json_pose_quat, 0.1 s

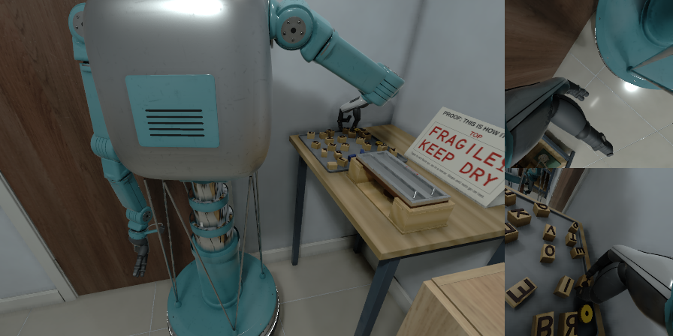R 396 -501 827, 0 -1 -100, 37 93 -1, 12, tips 15 27 125, 15 64 126, 6 44 70. L -74 279 456, -82 -3 -57, -54 -29 79, 96, tips 15 12 123, 21 -106 124, 4 -106 125. Base. Camera -648 -204 1268, 85 8 -52, 8 -100 -3
{"right": {"position": [0.396, -0.501, 0.827], "rotation": [0.001, 0.190, 0.982, -0.003], "gripper": 0.012, "thumb": [0.015, 0.027, 0.125], "index": [0.015, 0.064, 0.126], "middle": [0.006, 0.044, 0.070]}, "left": {"position": [-0.074, 0.279, 0.456], "rotation": [0.285, 0.716, -0.522, -0.364], "gripper": 0.096, "thumb": [0.015, 0.012, 0.123], "index": [0.021, -0.106, 0.124], "middle": [0.004, -0.106, 0.125]}, "base": [0.000, 0.000, 0.000]}

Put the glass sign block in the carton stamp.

{"right": {"gripper": 0.000, "thumb": [0.016, 0.043, 0.121], "index": [0.017, 0.049, 0.122], "middle": [0.006, 0.044, 0.068]}}
